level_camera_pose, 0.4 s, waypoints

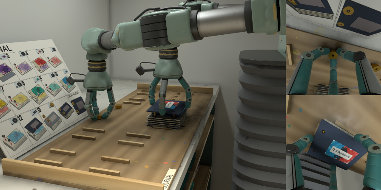R 78 258 948, 0 100 0, 30 0 95, 115, tips 0 -64 148, 57 32 147, -58 33 147. L -147 301 980, 0 100 0, -46 0 89, 20, tips 0 18 147, 16 -9 146, -15 -8 146. Base. Camera 325, 0 23 97, 100 0 0
R520565487500600500530500595115t500500500i500500500m500500500 L463575495500600500454500589020t500500500i500500500m500500500 B500500500

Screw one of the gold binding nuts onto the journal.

R520566487500600500530500595100t500501500i481497501m519497501 L463575495500600500454500589005t500494498i494503497m508504496
